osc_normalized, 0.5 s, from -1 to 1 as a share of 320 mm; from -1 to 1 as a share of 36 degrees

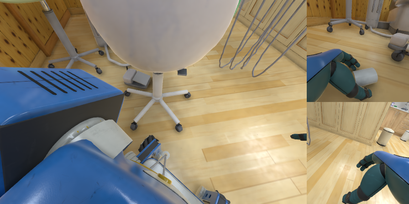R 499 -212 444, 30 27 -91, 67 -74 0, 80, tips 15 -1 124, 21 94 125, 4 95 125. L 227 572 29, 72 -5 -69, -6 -100 1, 66, tips 15 -6 125, 21 -87 126, 4 -88 125. Base. Head 41 54. Camera 105 48 786, 44 38 -81, 66 -75 0

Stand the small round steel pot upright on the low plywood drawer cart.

[0.000, 0.000, 0.000, 0.000, 0.000, 0.000, -0.66, 0.000, 0.000, 0.000, 0.000, 0.000, 0.000, 0.000, 0.000, 0.000, 0.017, -0.001, 0.000, 0.047, 0.565, 0.011, -0.39, 0.000, 0.000, 0.000, 0.000, 0.000, 0.000, 0.000, 0.000, 0.000, 0.000, 0.000, 0.000, 0.000, 0.000]
